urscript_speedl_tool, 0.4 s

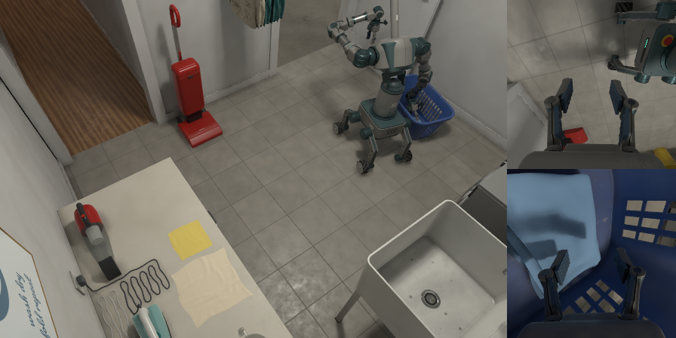R 1404 2229 2217, 22 71 -67, 21 -70 -68, 66. L 887 1571 2408, 1 100 0, 31 0 -95, 55. Base. Camera 2310, 0 80 60, 100 0 0

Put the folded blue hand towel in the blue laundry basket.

speedl(in_tool([-0.005, 0.001, -0.015, 0.19, -0.01, 0.00]), a=5) # right
rq_move(79) # right
speedl(in_tool([0.000, 0.000, 0.000, 0.00, 0.00, 0.00]), a=5) # left
rq_move(108) # left
set_base([0.000, 0.000, 0.000])
